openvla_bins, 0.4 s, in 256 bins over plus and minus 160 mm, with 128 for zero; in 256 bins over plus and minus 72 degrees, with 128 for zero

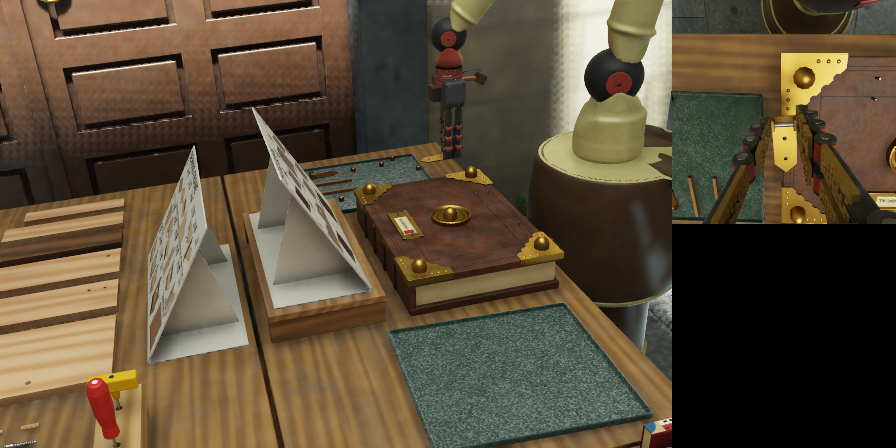R 277 -188 1828, 7 88 47, 26 44 -86, 29. Base. Camera 1720, -7 -88 -46

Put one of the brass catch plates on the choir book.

172 148 85 128 130 130 38 128 128 128
